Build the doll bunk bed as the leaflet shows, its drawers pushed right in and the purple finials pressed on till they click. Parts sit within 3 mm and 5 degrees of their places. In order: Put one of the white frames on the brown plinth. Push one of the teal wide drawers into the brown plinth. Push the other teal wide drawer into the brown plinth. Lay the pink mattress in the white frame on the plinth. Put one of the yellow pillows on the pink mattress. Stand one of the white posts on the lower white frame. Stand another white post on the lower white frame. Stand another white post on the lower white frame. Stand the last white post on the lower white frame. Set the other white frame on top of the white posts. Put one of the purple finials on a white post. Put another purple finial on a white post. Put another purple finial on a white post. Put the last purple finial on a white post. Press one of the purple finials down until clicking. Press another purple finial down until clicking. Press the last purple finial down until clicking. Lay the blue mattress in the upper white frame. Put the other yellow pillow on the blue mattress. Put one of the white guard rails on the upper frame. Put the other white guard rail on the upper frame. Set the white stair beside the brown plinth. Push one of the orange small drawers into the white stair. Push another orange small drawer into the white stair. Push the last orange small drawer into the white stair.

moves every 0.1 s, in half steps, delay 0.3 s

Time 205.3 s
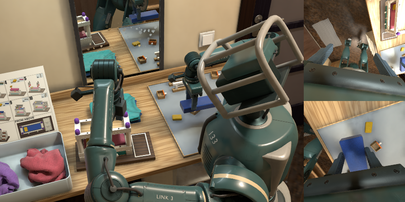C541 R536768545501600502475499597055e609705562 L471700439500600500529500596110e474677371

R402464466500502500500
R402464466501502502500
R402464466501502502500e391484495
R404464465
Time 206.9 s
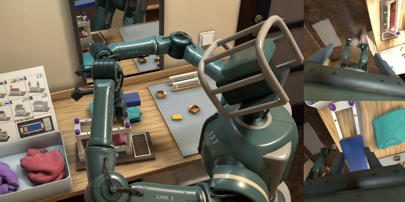C541 R453738515501600501481499598055e522693541 L471700439500600500529500596110e474677371

R472562491
R490554499
R497538502
R499520503
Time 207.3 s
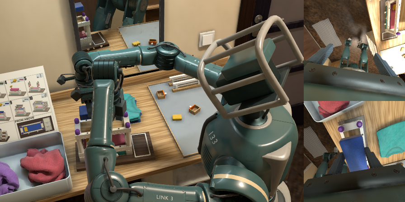C541 R441747510501600502482499598055e514697530 L471700438500600500529500596110e474677371

hold
hold
hold
R502512499
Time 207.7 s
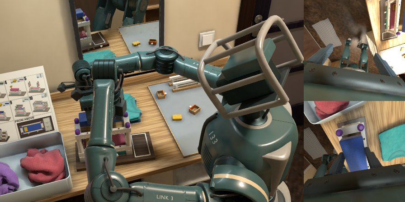C541 R441752511500600502482498598055e513700530 L471700439500600500529500596110e474677371

R501524497
R501530497
R499528498498500501500
R500528500
R500526500
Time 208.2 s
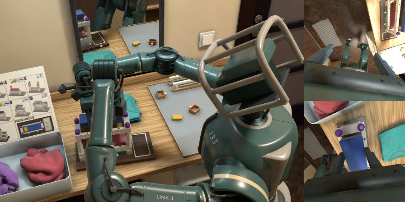C541 R441756510500600502482498598055e513702530 L471700439500600500529500596110e474677371

R500522500
R500516500
R500510500
hold
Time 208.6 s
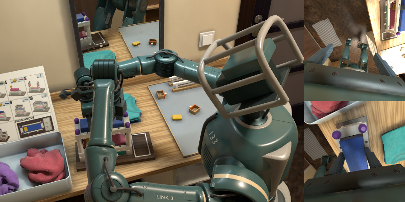C541 R441761510500600501482499598055e514704531 L471700439500600500529500596110e474677371

hold
hold
R500500500500500500514
R500500500500500500509
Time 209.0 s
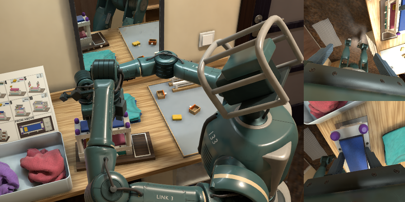C541 R441763510500600501482499598055e514705531 L471700439500600500529500596110e474677371

hold
hold
R500486500500498500500
R503460501500496500500
R513440506500490500500
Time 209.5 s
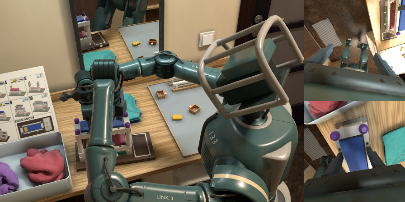C541 R441763510500600501482499598064e514705531 L471700439500600500529500596110e474677371

R533432518500480500500
R555446531500470500500
R569472541500466500500
R580498547499464498500
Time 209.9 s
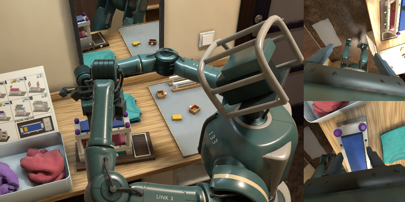C541 R443754511500600501477499597064e516700535 L471700438501600500529500596110e474677371

R584516551499462498500
R588526553499462498500
R590530552499462498500
R590532552499462498500
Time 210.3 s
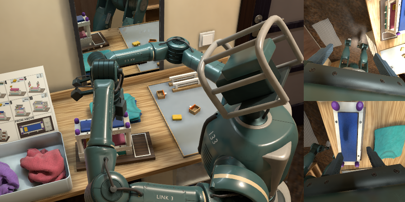C541 R456749519499600501456498590064e526699546 L471700439501600500529500596110e474677371

R588534553501462497500
R588534553502462499500
R588532553500462500500
R588532553499462498500
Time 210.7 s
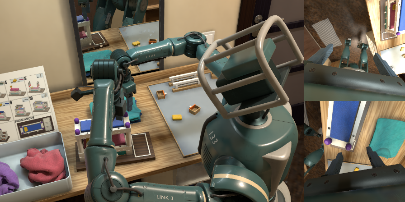C541 R478755532499600501430499571064e549703562 L471700439501600500529500596110e474677371

R587532552499462498500
R587532552499462498500
R588534553500464500500
R586538550500464500500
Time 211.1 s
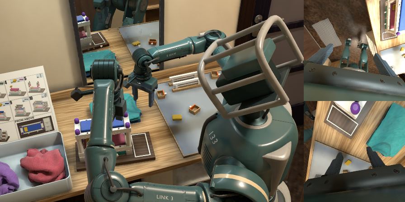C541 R496763543499600501413499549064e570706567 L471700439501600500529500596110e474677371

R581544546502464499500
R569552541502466499500
R561562534499470498500
R548570528499474498500
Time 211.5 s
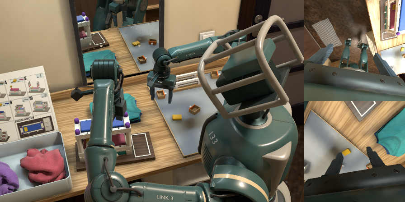C541 R515770554498600501403498523064e591706567 L471700439501600500529500596110e474677371

R532574519500480500500
R518570511500486500500
R508558502
R500536500500498500500
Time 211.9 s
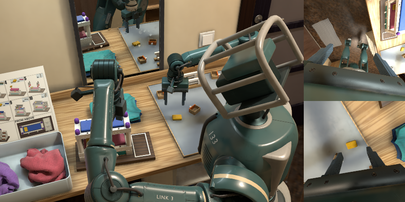C541 R527784561499600501400499502064e598706566 L471700439500600500529500596110e474677371

R500516500
hold
hold
hold
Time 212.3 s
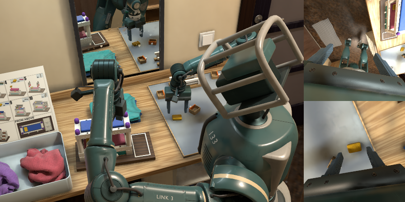C541 R529795562499600500400499497064e596707566 L471700439500600500529500596110e474677371

R500514500501500502496
R502528499
R502534499
R500528500
